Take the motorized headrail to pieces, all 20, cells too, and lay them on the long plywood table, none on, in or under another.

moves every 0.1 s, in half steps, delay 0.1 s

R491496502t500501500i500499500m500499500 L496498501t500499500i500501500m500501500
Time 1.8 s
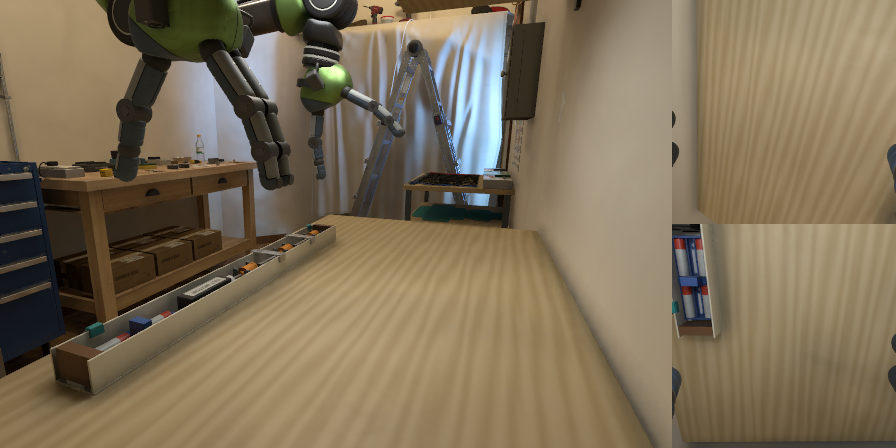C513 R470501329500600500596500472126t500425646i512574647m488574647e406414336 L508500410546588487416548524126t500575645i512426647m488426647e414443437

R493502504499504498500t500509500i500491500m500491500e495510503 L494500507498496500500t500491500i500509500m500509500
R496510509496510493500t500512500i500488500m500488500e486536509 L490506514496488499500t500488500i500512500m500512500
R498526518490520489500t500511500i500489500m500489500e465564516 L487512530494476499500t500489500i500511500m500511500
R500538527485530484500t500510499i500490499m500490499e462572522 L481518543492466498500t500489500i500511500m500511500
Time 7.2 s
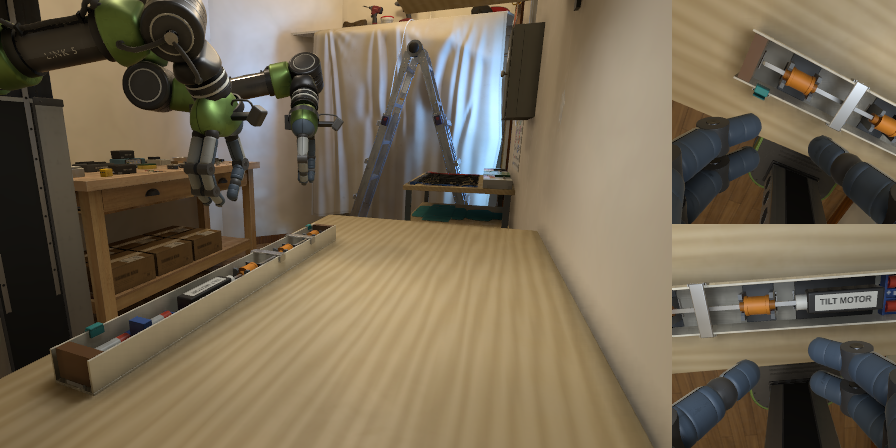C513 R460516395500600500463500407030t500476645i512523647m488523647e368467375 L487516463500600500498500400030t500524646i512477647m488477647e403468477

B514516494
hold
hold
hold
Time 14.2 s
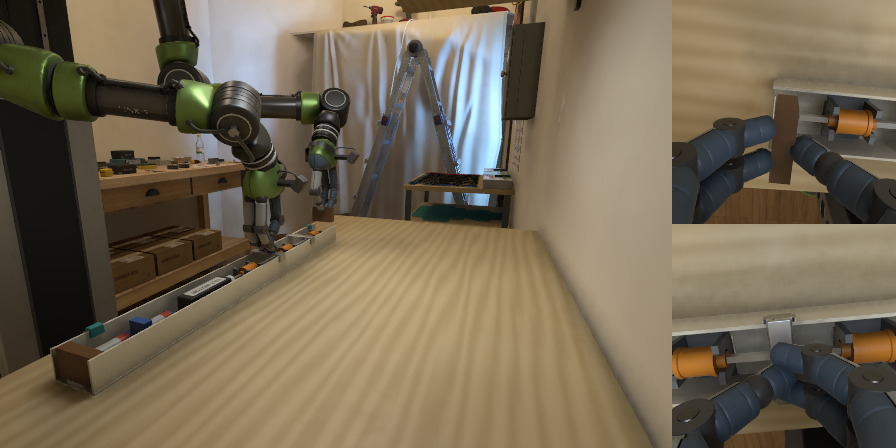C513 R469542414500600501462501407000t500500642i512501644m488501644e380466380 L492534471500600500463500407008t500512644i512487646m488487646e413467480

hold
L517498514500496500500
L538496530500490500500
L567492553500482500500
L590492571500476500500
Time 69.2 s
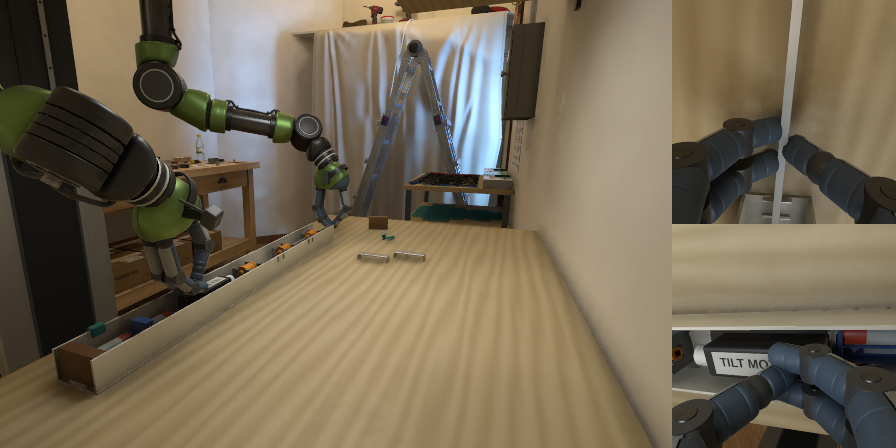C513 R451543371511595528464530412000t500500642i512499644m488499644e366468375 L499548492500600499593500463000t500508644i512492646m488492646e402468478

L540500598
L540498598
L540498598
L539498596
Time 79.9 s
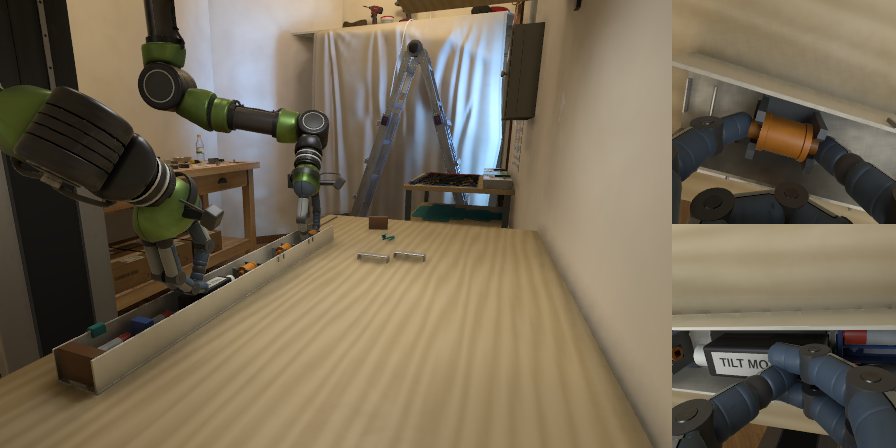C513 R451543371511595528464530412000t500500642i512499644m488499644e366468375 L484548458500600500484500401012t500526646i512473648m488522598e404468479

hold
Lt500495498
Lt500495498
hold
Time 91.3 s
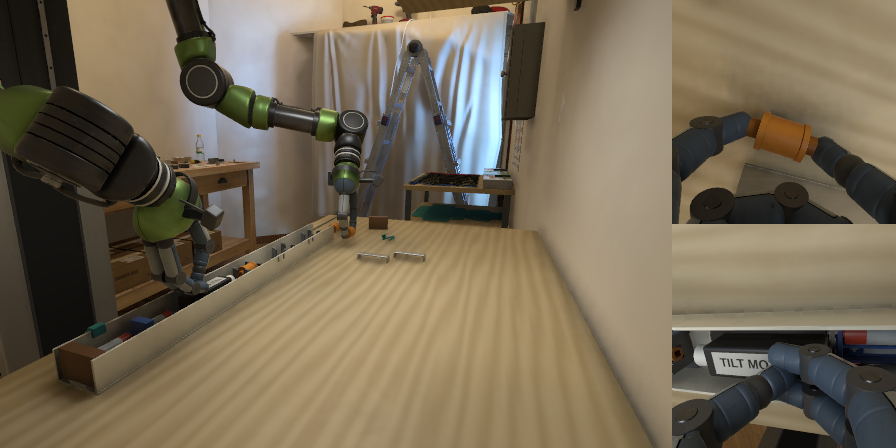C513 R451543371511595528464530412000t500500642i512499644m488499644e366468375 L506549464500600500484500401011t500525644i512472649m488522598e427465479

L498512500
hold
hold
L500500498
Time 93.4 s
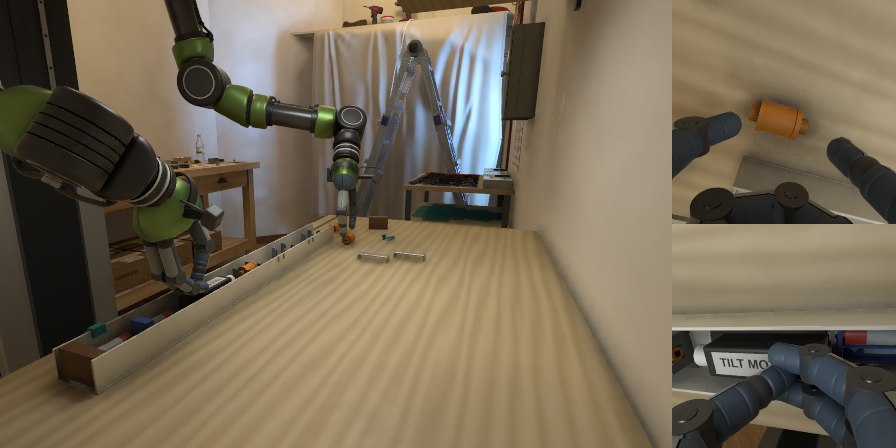C513 R451543371511595528464530412000t500500642i512499644m488499644e366468375 L504541461500600500484500401025t500536645i512466647m488522598e423466479

L429466401
L419486386
L414494378
L414496378
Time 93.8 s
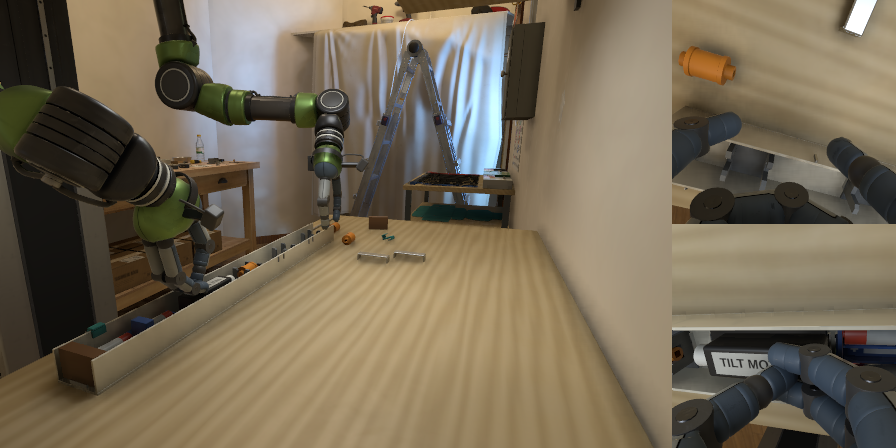C513 R451543371511595528464530412000t500500642i512499644m488499644e366468375 L492537444500600500484501401025t500536645i512466647m488522598e411468478

L414498378
L414498378
L413498376
L413498376
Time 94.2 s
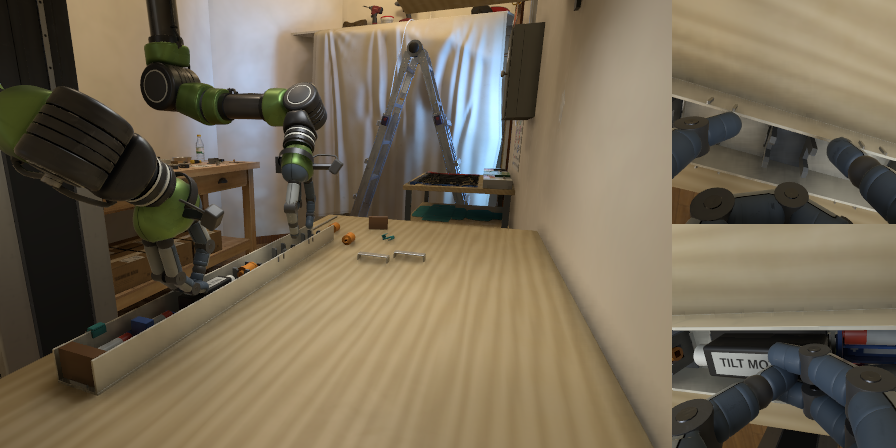C513 R451543371511595528464530412000t500500642i512499644m488499644e366468375 L478536424500600501484501401025t500536645i512466647m488521598e405468479

L415498376
L419502384
L425512393
L447536423
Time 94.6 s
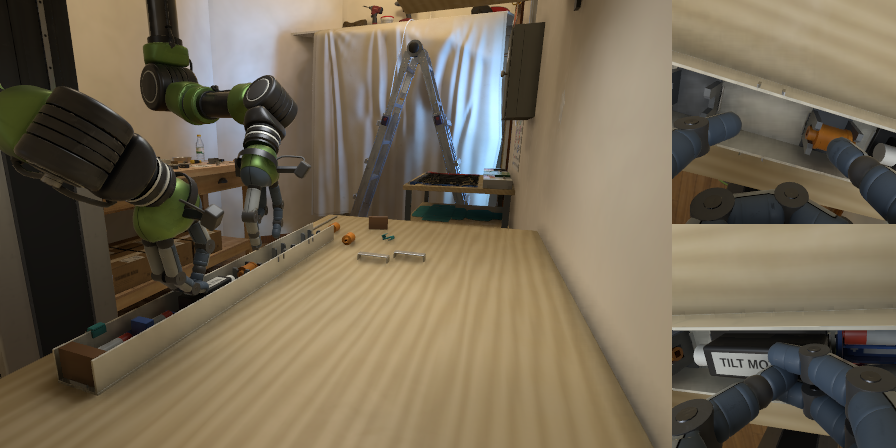C513 R451543371511595528464530412000t500500642i512499644m488499644e366468375 L465537405500600501484501401025t500536645i512466647m488522598e404468479

L472556456
L490562483
L497552495
L500532500
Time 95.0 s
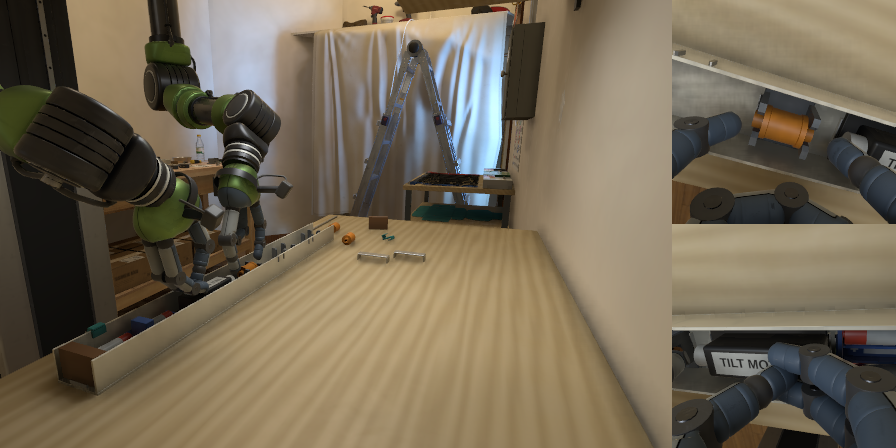C513 R451543371511595528464530412000t500500642i512499644m488499644e366468375 L461545400500600500484500401025t500536645i512466647m488522598e406468477

L500516500
hold
Lt500503501
Lt500505501
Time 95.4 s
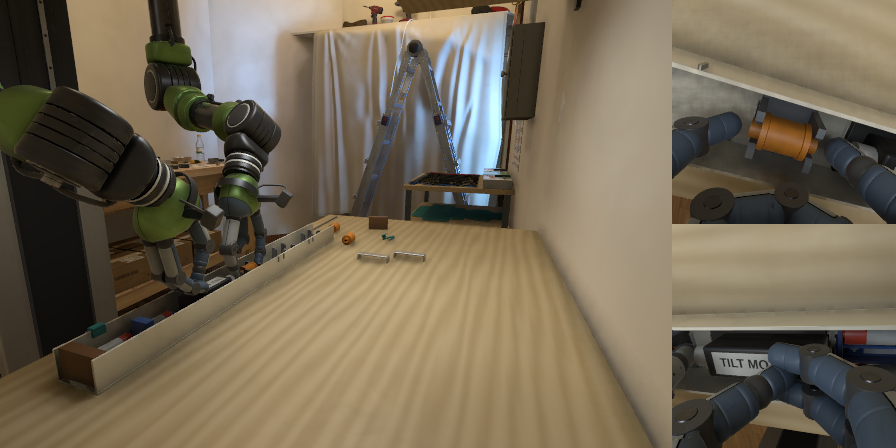C513 R451543371511595528464530412000t500500642i512499644m488499644e366468375 L461547400500600499484499401024t500534646i512466647m488522598e407468477

Lt500506501
Lt500501500i500503501
Lt500493500
Li500504501
Li500505500
Lt500497500i500505500
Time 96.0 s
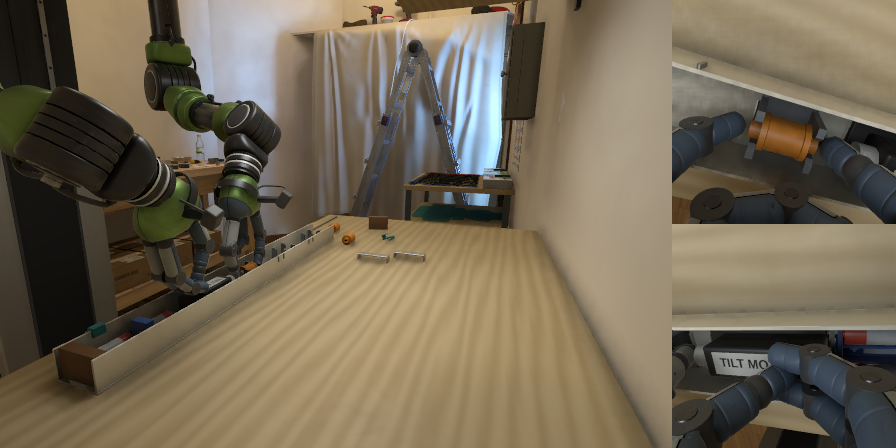C513 R451543371511595528464530412000t500500642i512499644m488499644e366468375 L461547400500600500484500401016t500528646i512469648m488522598e407468477

Li500505500
Li500505500
Lt500498500i500505500
Lt500497500
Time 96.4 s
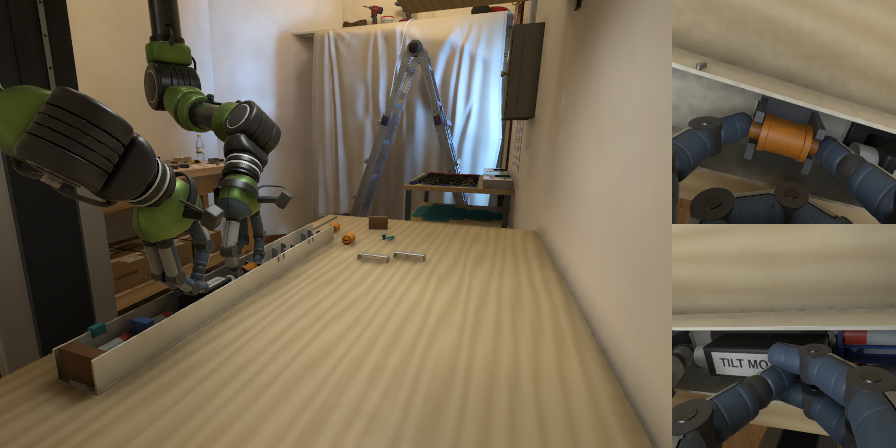C513 R451543371511595528464530412000t500500642i512499644m488499644e366468375 L461547400500600500484500401013t500528646i512473648m488522598e407468477

Lt500495500i500505500
hold
Li500506500
hold
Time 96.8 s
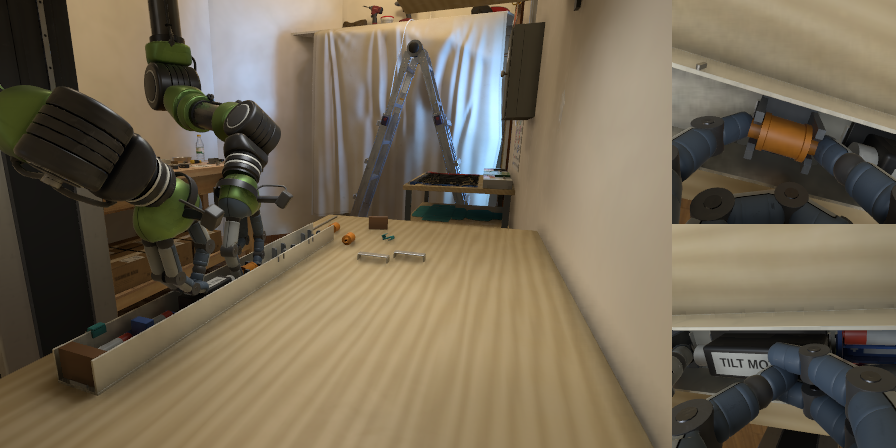C513 R451543371511595528464530412000t500500642i512499644m488499644e366468375 L461547400500600500484500401012t500526646i512473649m488522598e407468477

hold
L500496498
L500488498
L500476498
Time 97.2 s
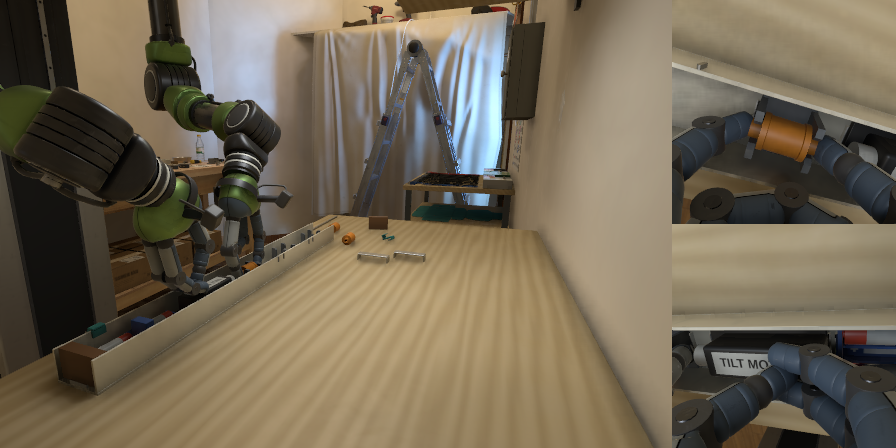C513 R451543371511595528464530412000t500500642i512499644m488499644e366468375 L461547400500600500484500401012t500526646i512473649m488522598e407468477

L500464500
L500458500
L500460500
L500472500
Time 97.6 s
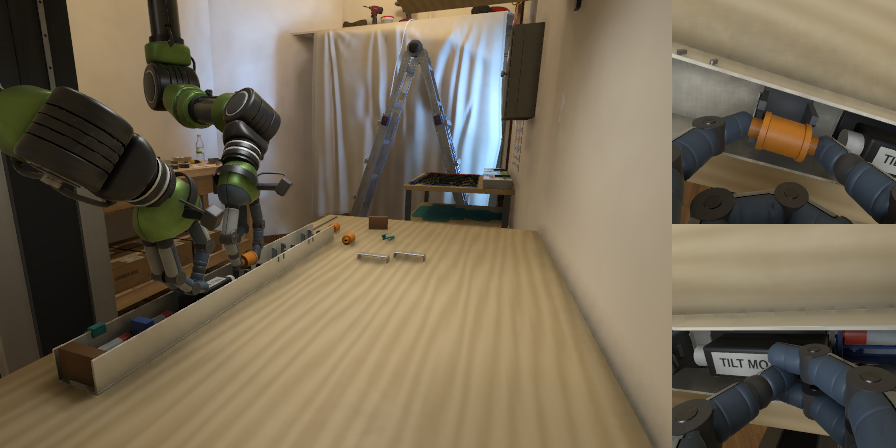C513 R451543371511595528464530412000t500500642i512499644m488499644e366468375 L461541400500600500484500401012t500526646i512473649m488522598e406468478

L500484500
hold
hold
hold
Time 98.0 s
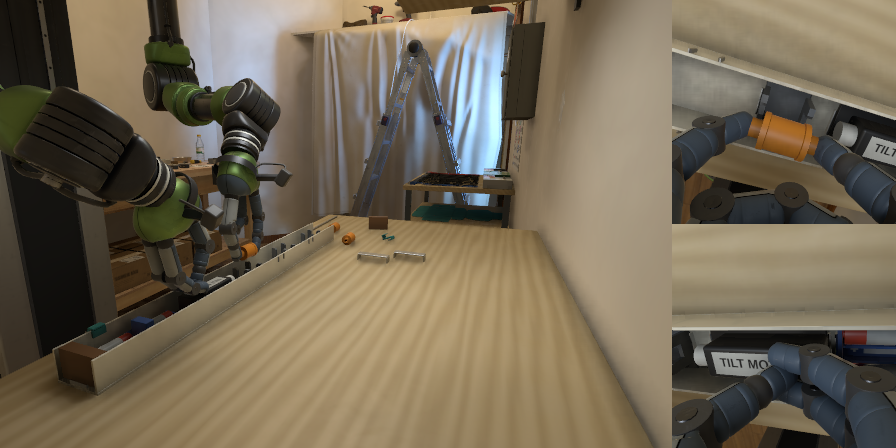C513 R451543371511595528464530412000t500500642i512499644m488499644e366468375 L461539400500600500484500401012t500526646i512473649m488522598e405468479

L515498516
L531498534
L555496563
L572494583
L585492599
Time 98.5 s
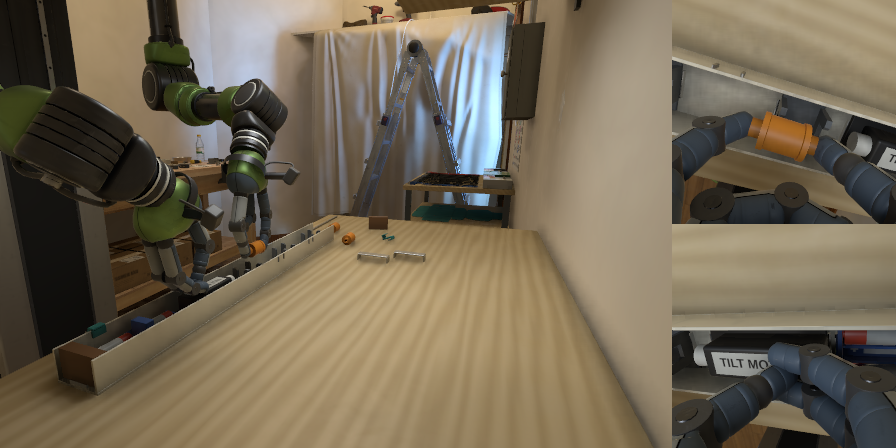C513 R451543371511595528464530412000t500500642i512499644m488499644e366468375 L467538406500600500484500401012t500526646i512473649m488522598e405468479

L590492606
L591494608
L591496608
L593498609
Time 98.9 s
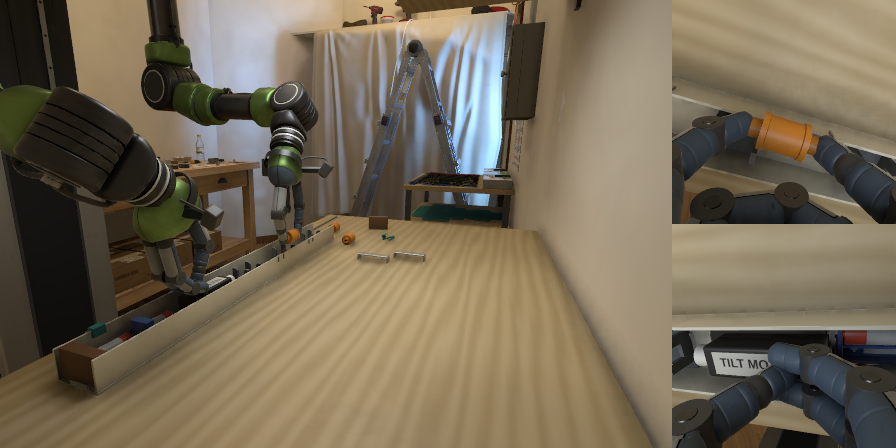C513 R451543371511595528464530412000t500500642i512499644m488499644e366468375 L481537423500600499484499401012t500526646i512473649m488522598e408468478

L591502607502502500500
L577518591
L559536570
L535556541
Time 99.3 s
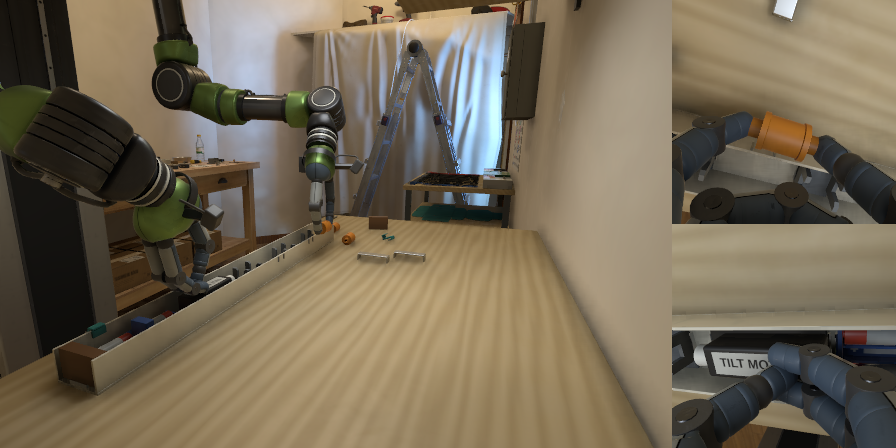C513 R451543371511595528464530412000t500500642i512499644m488499644e366468375 L496539441500600499483499401012t500526646i512473649m488522598e416467476

L518566521
L504560507
L500546502
L498528500
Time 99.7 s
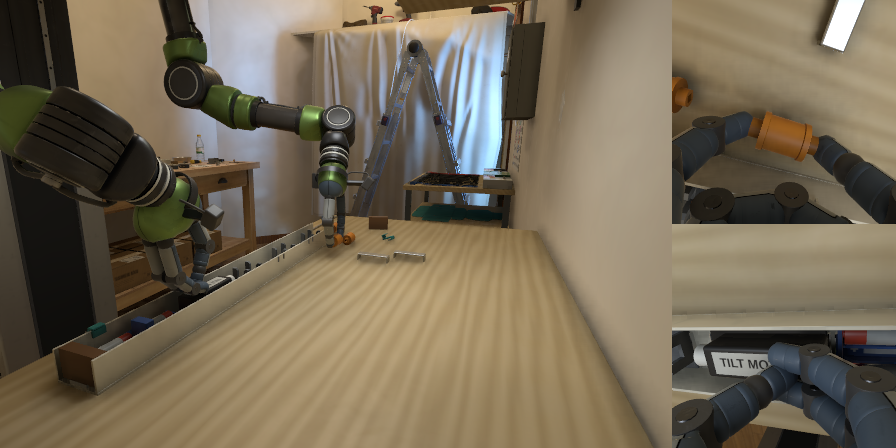C513 R451543371511595528464530412000t500500642i512499644m488499644e366468375 L498549444500600500483499401012t500526646i512473649m488522598e421466476

hold
hold
hold
hold
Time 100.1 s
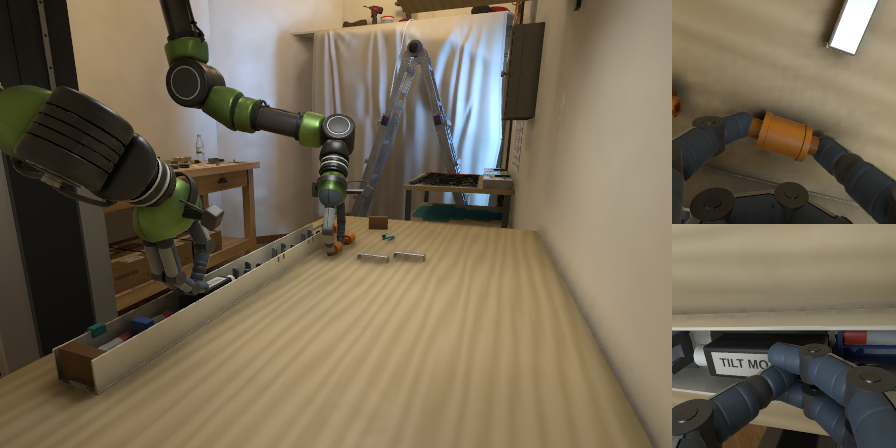C513 R451543371511595528464530412000t500500642i512499644m488499644e366468375 L498550444500600500483500401012t500526646i512473649m488522598e421466476

Lt500507500i500494500
hold
Lt500507500i500493501
Lt500507499i500495499
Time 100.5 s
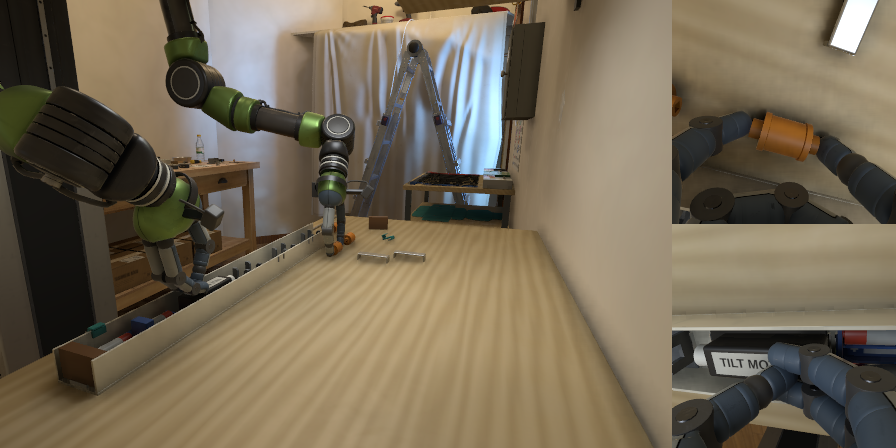C513 R451543371511595528464530412000t500500642i512499644m488499644e366468375 L498551444500600500483500401021t500532646i512468649m488522598e421466476

hold
Lt500502500i500497499
Li500498499
Lt500499500i500499499
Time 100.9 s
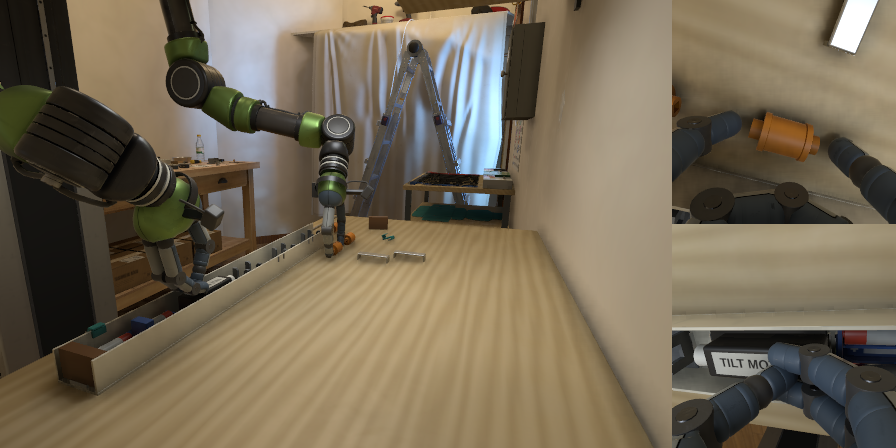C513 R451543371511595528464530412000t500500642i512499644m488499644e366468375 L498550444500600500483500401026t500536646i512465648m488522598e421466476

hold
Li500501499
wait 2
L500480500t500502500i500498500m500462543
L500460502m500449548
L491434510m500451538
L480422524502502499500m500469512
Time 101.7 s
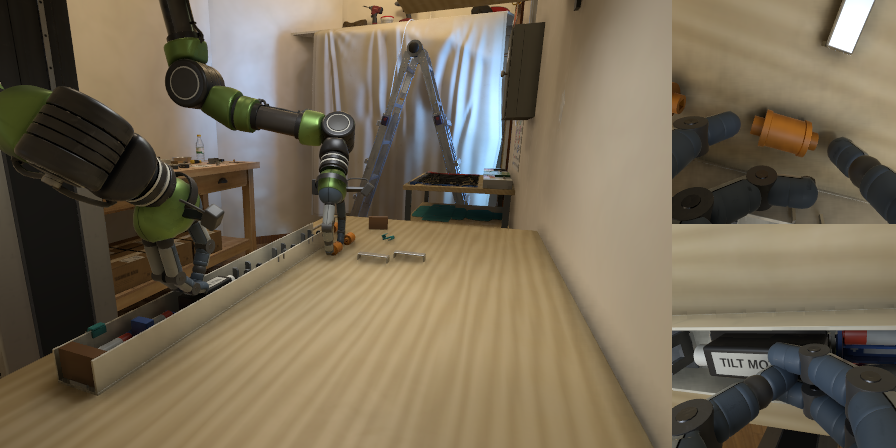C513 R451543371511595528464530412000t500500642i512499644m488499644e366468375 L498547444500600500483500401043t500537646i512464647m488489640e419467476

L459432550504504499500m500482504
L443460573506504499500m500490502
L444500571504504501500
L456534555504504501500
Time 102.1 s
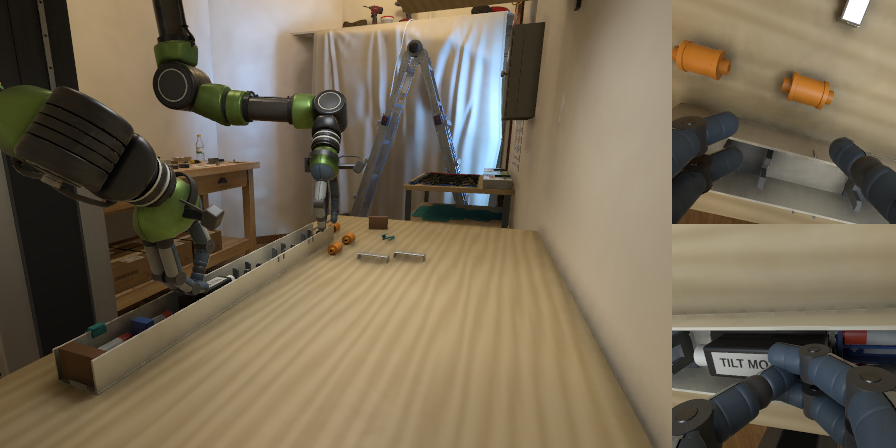C513 R451543371511595528464530412000t500500642i512499644m488499644e366468375 L491537452501600502481502402056t500537646i512464647m488465647e409468478

L474556531
L488564514
L495558503
L500546500
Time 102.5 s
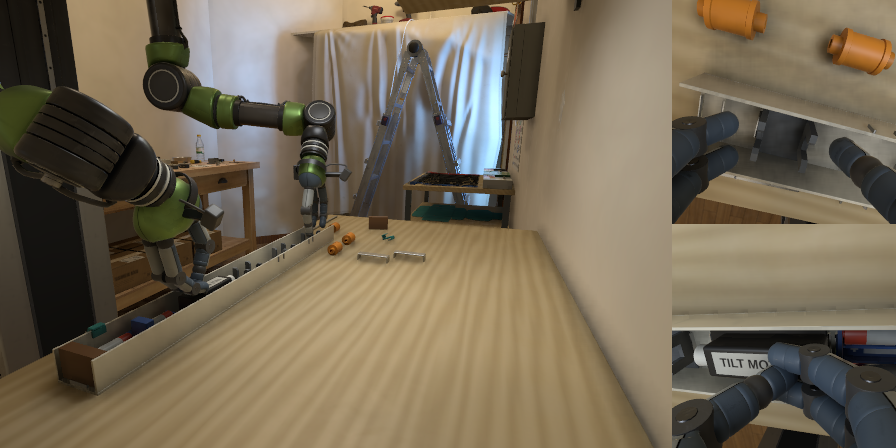C513 R451543371511595528464530412000t500500642i512499644m488499644e366468375 L487546458500600503480503402057t500537646i512464647m488464647e407468479

L500528500
hold
hold
hold
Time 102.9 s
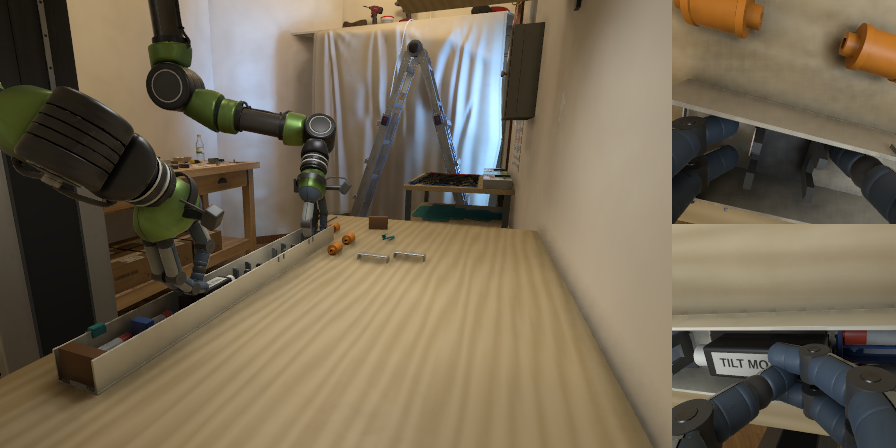C513 R451543371511595528464530412000t500500642i512499644m488499644e366468375 L487550458500600503480503402057t500537646i512464647m488464647e408468479

hold
Lt500495500i500506500m500505500
hold
Lt500495500m500505500
Lt500495500i500506500m500505500
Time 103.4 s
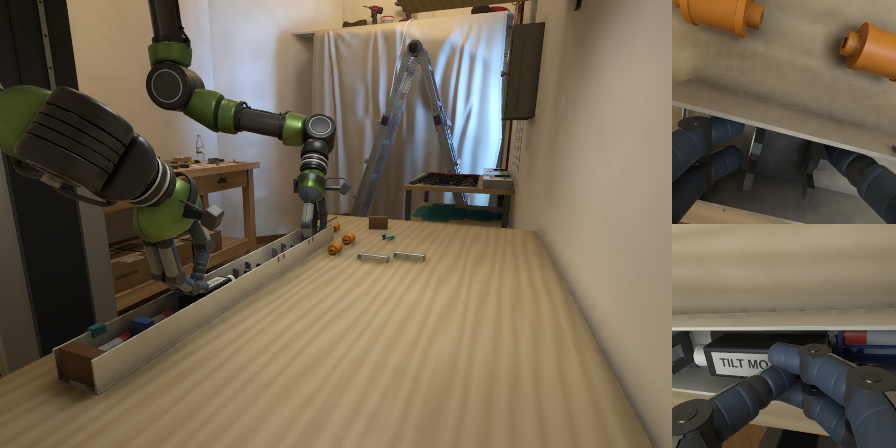C513 R451543371511595528464530412000t500500642i512499644m488499644e366468375 L487550458500600503480503402048t500533646i512469647m488468647e408468479

Lt500494500i500506500m500505500
Lt500494500i500506500m500505500
L500500498t500499500i500506500m500505500
Li500506499m500502500
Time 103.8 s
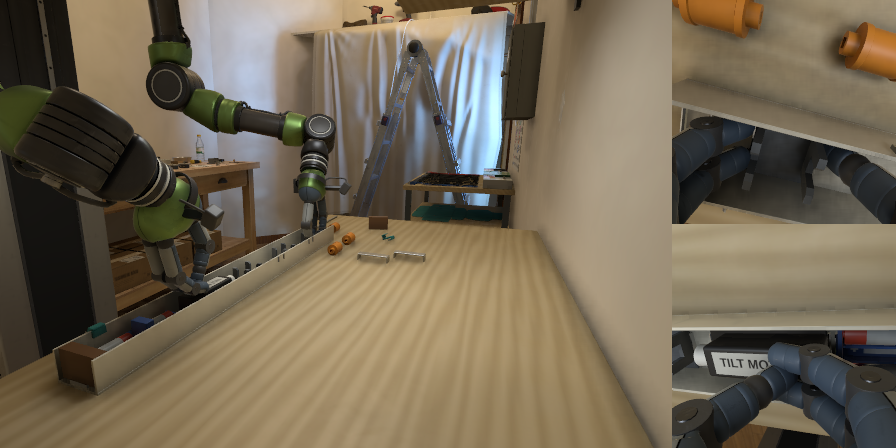C513 R451543371511595528464530412000t500500642i512499644m488499644e366468375 L487550458500600503480503402039t500530646i512475647m488472647e408468479

L500498500i500506500m500500499
L500496498t500493498i500504499m500504499
L500492498t500483495i500511497m500512497
L500490498t500473490i500518493m500520494
L500478498t500472489i500521491m500522493
L500460500i500522491
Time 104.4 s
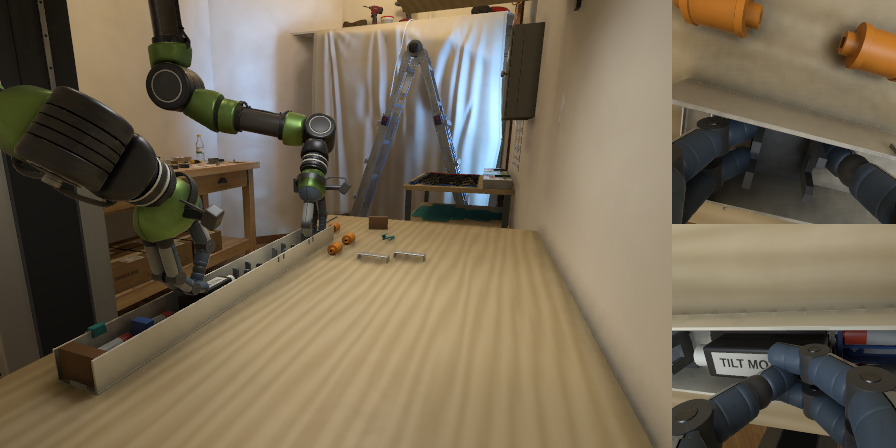C513 R452543371511595528464530412000t500500642i512499644m488499644e366468375 L487549458500600503480503402035t500527645i512477647m488474646e408468479

L500452500
L500448500m500522493
L500456498
L500472498
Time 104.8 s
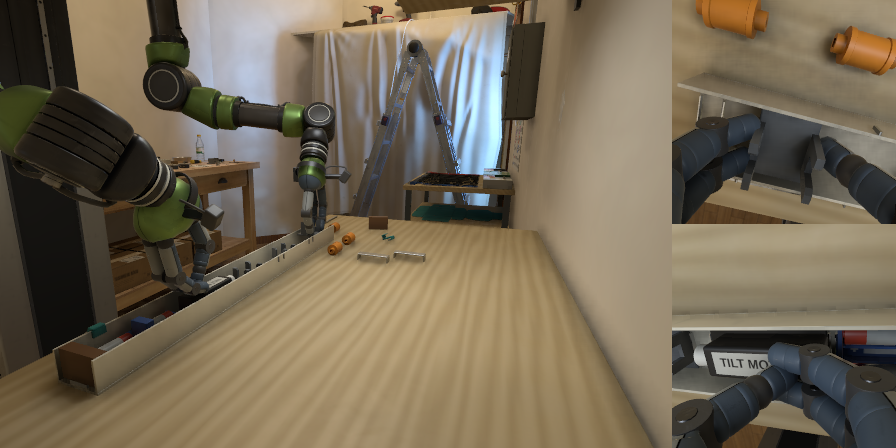C513 R452543371511595528464530412000t500500642i512499644m488499644e366468375 L487541458501600503480503402034t500527645i512477647m488474646e406468479

hold
hold
hold
L514498512
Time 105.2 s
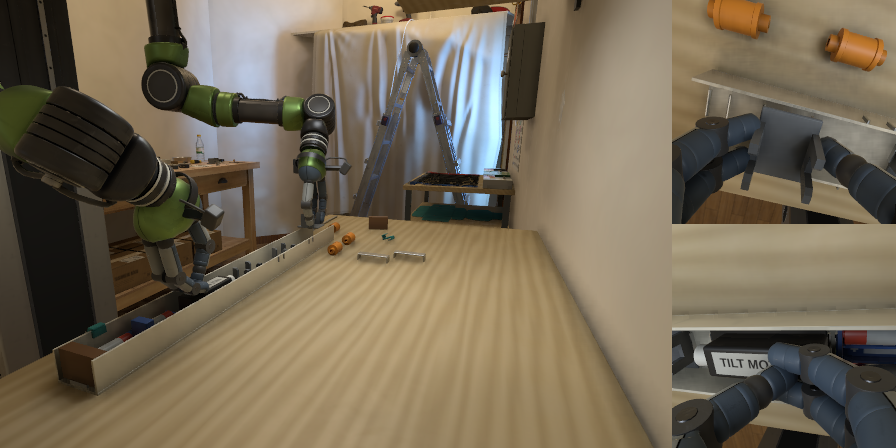C513 R452543371511595528464530412000t500500642i512499644m488499644e366468375 L487539458500600503480503402034t500527645i512477647m488474646e406468479

L529494526
L554492548
L575490565
L588490577
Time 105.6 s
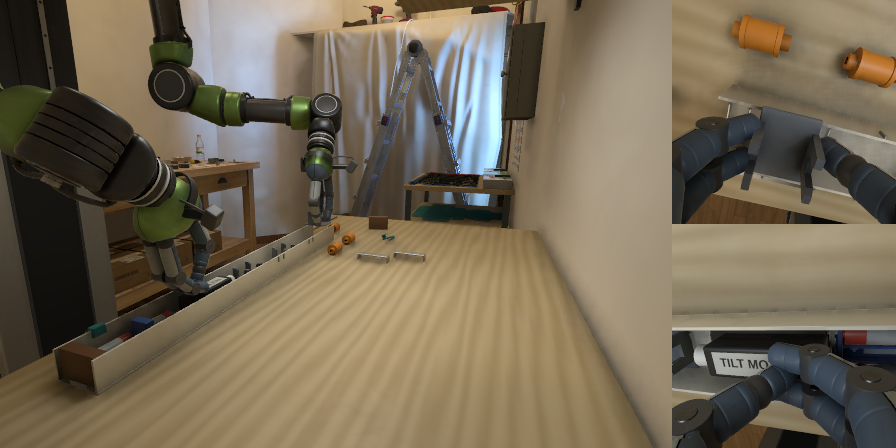C513 R452543371511595528464530412000t500500642i512499644m488499644e366468375 L494538464501600503480503402034t500527645i512477647m488474646e412467479

L595490583
L597494585
L593500582
L574520567
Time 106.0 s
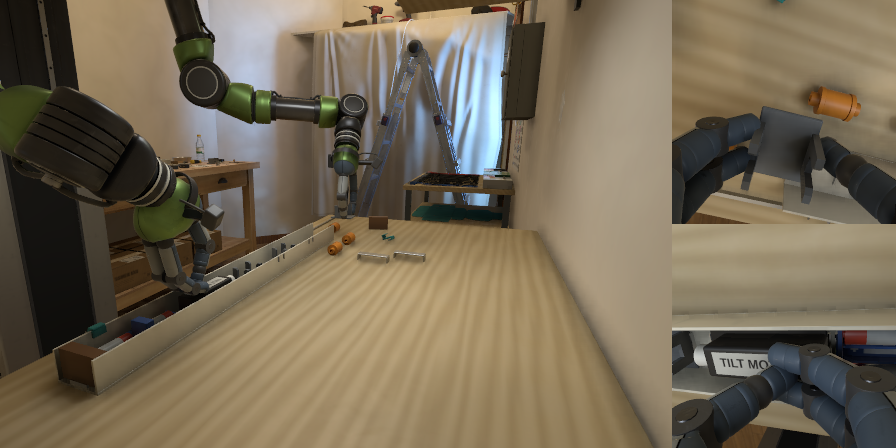C513 R452543371511595528464530412000t500500642i512499644m488499644e366468375 L511538479500600502480502402034t500527645i512477647m488474646e429465482

L550540547
L527556525
L512562511
L501554502
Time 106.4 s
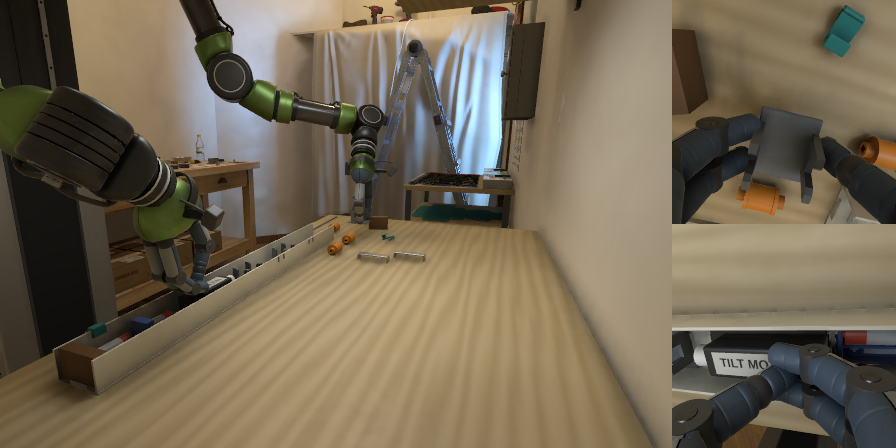C513 R452543371511596528464530412000t500500642i512499644m488499644e366468375 L516545484500600502480502402034t500527645i512477647m488474646e440461485

L500540500
L499524498
hold
hold
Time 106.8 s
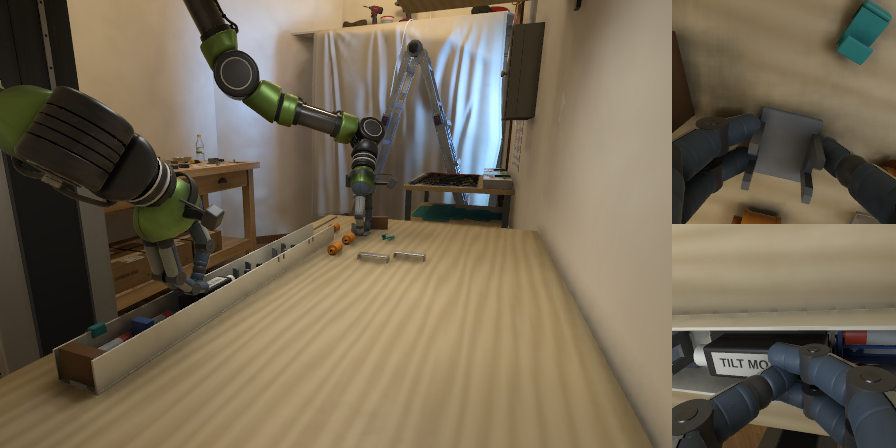C513 R452543371511596528464530412000t500500642i512499644m488499644e366468375 L516551484500600503480503402034t500527645i512477647m488474646e442460485

hold
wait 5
L498500500t500487496i500512496m500512497
Lt500499500i500501500m500501500
Lt500501500i500499500m500499500
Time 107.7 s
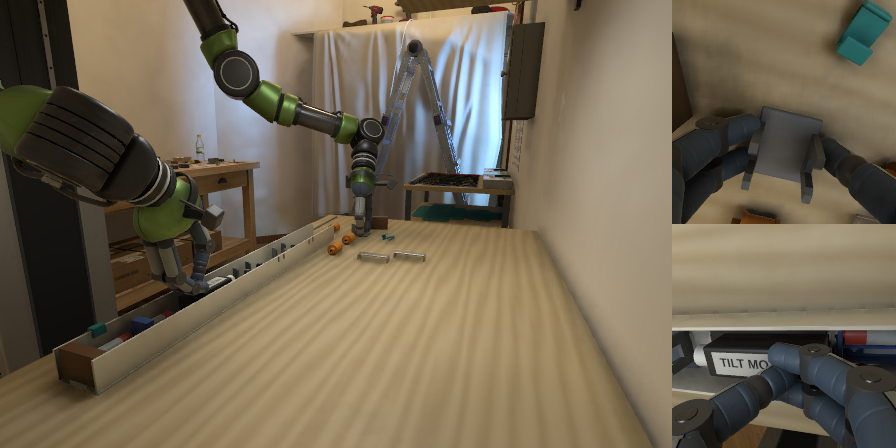C513 R452543371511595528464530412000t500500642i512499644m488499644e366468375 L516551484500600503480503402037t500529645i512476647m488473646e442460485

Lt500502500i500497500m500497500
L499490498t500503500i500496500m500496500
L499476498t500508500i500488500m500492500
L499454498t500510500i500488499m500492500
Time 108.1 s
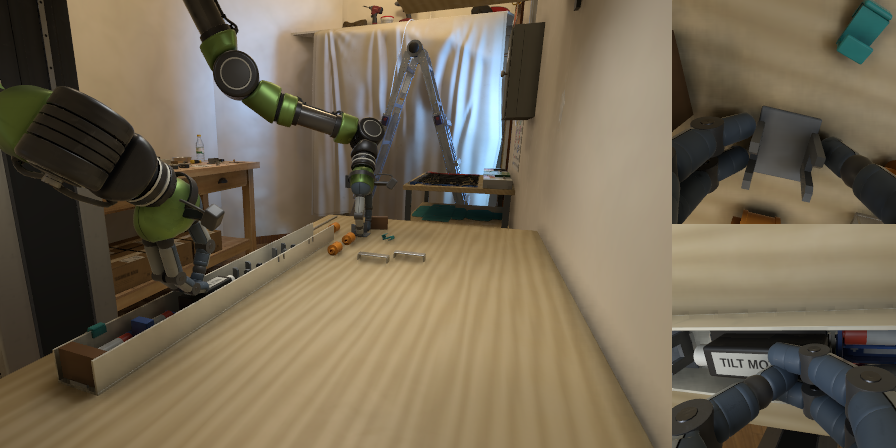C513 R452543371511596528464530412000t500500642i512499644m488499644e366468375 L516550484500600503480503402045t500532645i512472647m488469647e441460485

L500440498t500506500
L499438498
L498448500
L498466500
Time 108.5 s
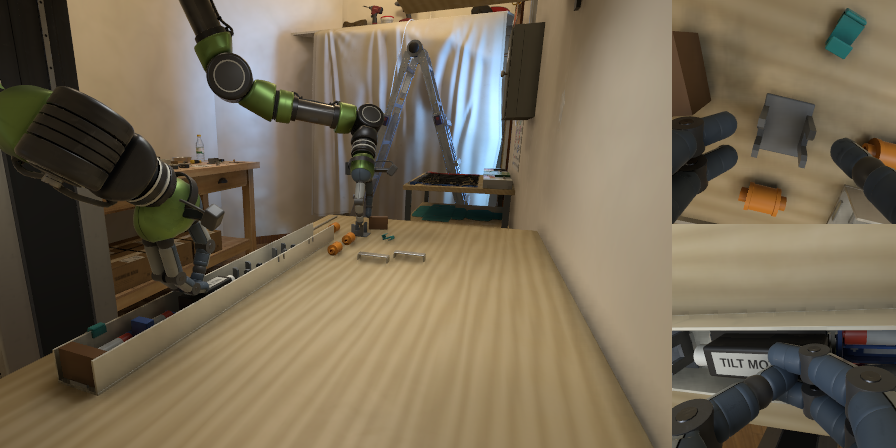C513 R452543371511595528464530412000t500500642i512499644m488499644e366468375 L516540484501600503480503402058t500538645i512462646m488463647e437462485

hold
hold
hold
hold
L488498481i500501500
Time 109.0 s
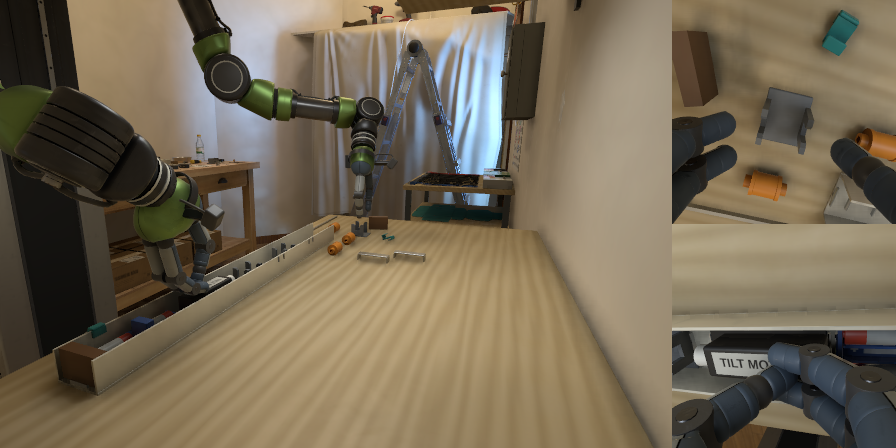C513 R452543371511595528464530412000t500500642i512499644m488499644e366468375 L516538484500600503480503402058t500538645i512462646m488463646e437462485

L473498460
L451498430
L433496410
L421494394
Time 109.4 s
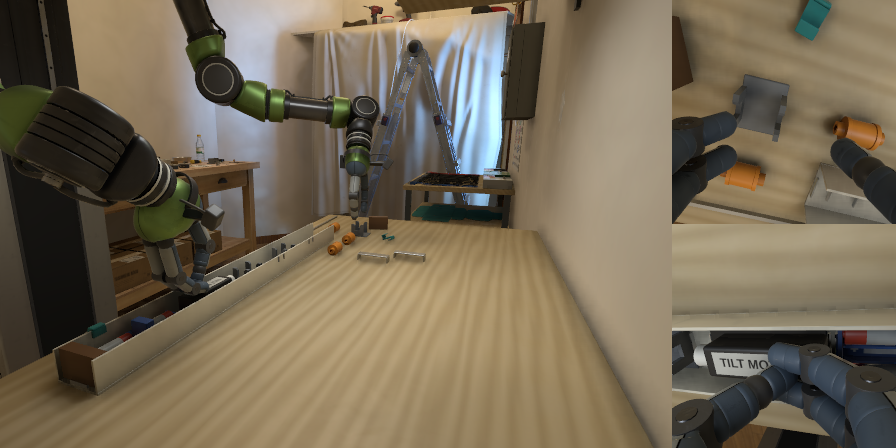C513 R452543371511596527464530412000t500500642i512499644m488499644e366468375 L510538475500600503480503402058t500538645i512463646m488463646e429465481

L414494387
L413494384
L413496384
L413496384
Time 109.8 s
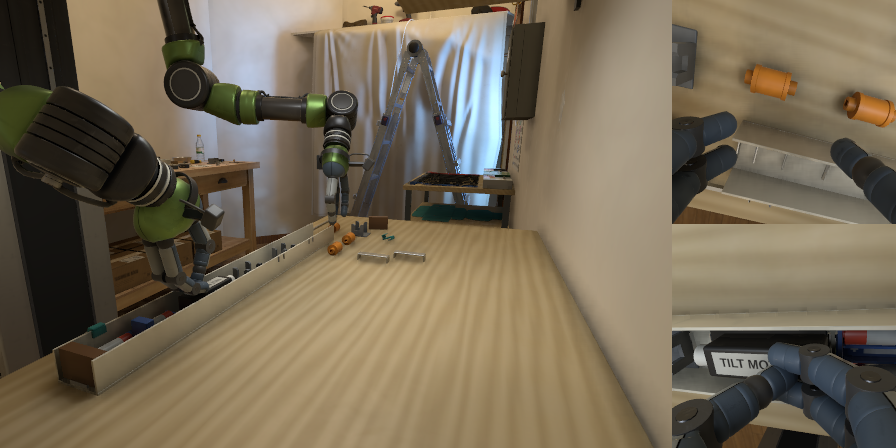C513 R452543371511595528464530412000t500500642i512499644m488499644e366468375 L494537454501600504480504402058t500538645i512463646m488463646e415467478

L413496384
L415496385
L416498387
L428514404
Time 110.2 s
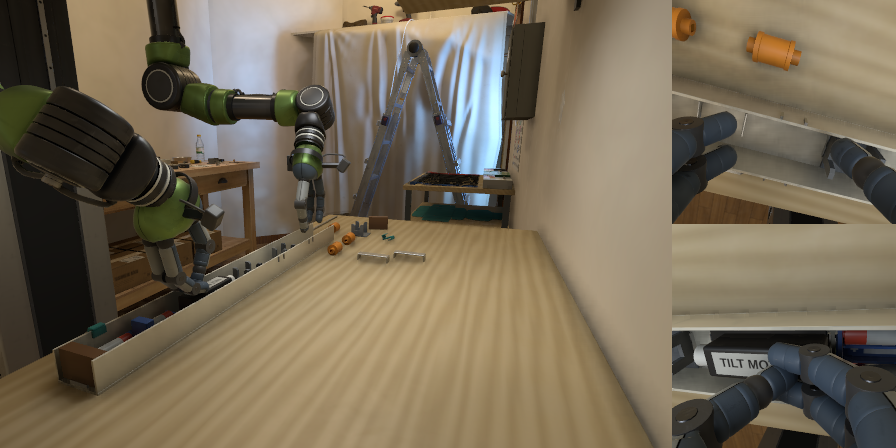C513 R452543371511595528464530412000t500500642i512499644m488499644e366468375 L482537438501600504480504402058t500538645i512463646m488463646e405468479

L446534427
L468556455
L485566478
L496562493500498500500
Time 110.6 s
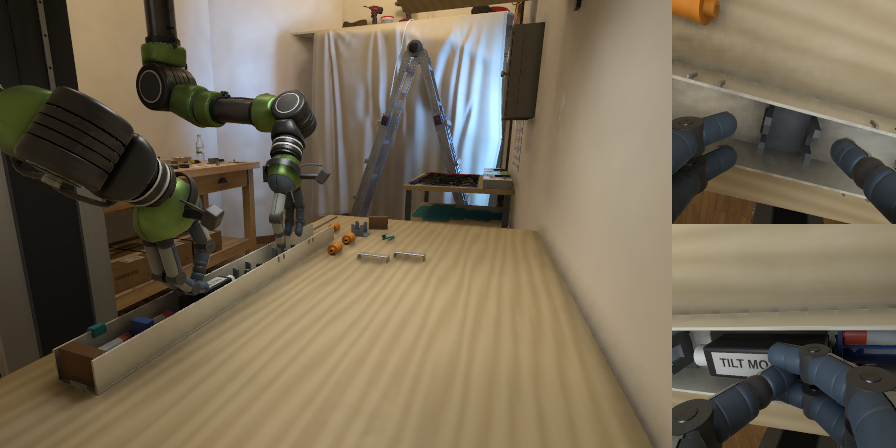C513 R452543371511595528464530412000t500500642i512499644m488499644e366468375 L475545428500600503480503402058t500538645i512463646m488463646e403468480

L499550498
L500530500
hold
hold
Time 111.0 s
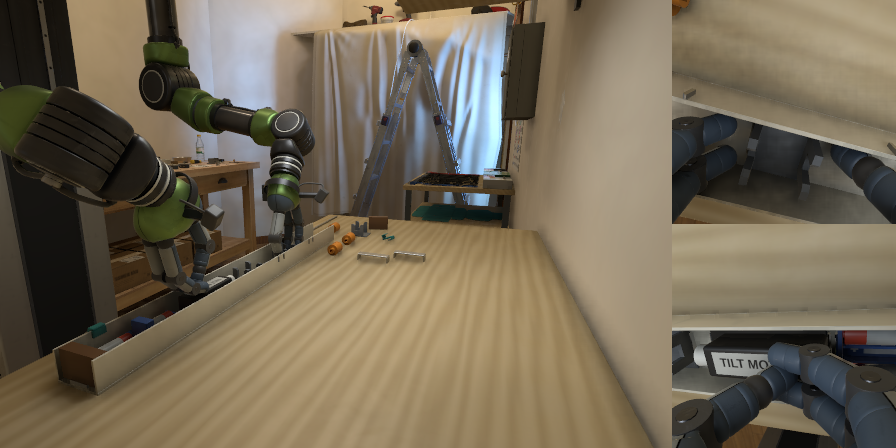C513 R452543371511595528464530412000t500500642i512499644m488499644e366468375 L475550428500600504481504402058t500538645i512463646m488463646e404468479

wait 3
Lt500496500i500504500m500504500
Lt500495500i500505500m500505500
Lm500505500
Lt500495500i500505500m500505500
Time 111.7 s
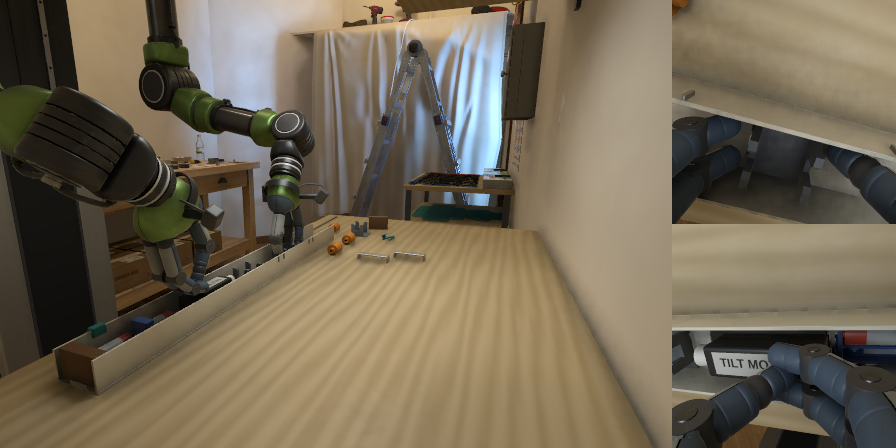C513 R452543371511595528464530412000t500500642i512499644m488499644e366468375 L475550428501600504481504402049t500534645i512467646m488467647e404468479

Lt500496500i500504500m500505500
Lt500496500i500504500m500505500
Lt500496500i500504500m500505500
Lt500496500i500504500m500500499
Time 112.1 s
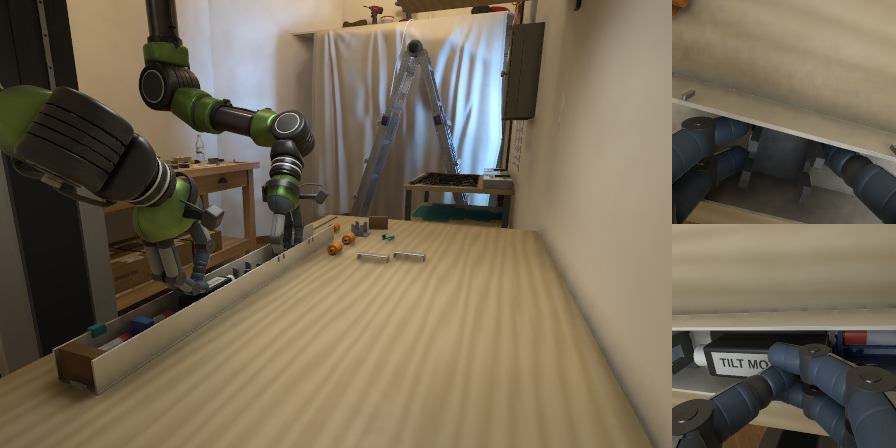C513 R452543371511595528464530412000t500500642i512499644m488499644e366468375 L475550428501600504481504402042t500530645i512471646m488471647e404468479

Lt500496500i500504500m500499500
Lt500501500i500504500
Li500504500
L500498500t500499500i500499500
L500494498t500489497i500507498m500508498
